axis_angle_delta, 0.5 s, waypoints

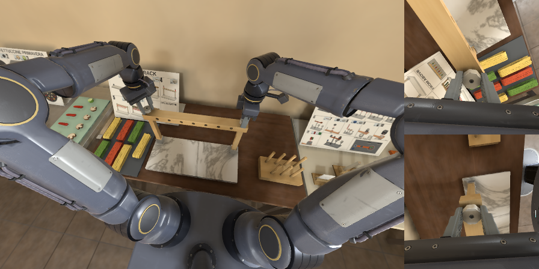R 430 -94 278, 0 0 -100, -100 6 0, 30. L 432 305 281, 1 1 -100, -81 58 0, 30. Base. Camera 42 12 731, 55 9 -83, 16 -99 0

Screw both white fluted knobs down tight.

right position: 0.1 -0.1 0.1; rotation: -0.01 -0.01 -1.00 60.6; gripper: 1.8
left position: 0.0 0.1 0.0; rotation: 0.02 0.02 -1.00 60.3; gripper: 1.8
base: 0.0 0.0 0.0
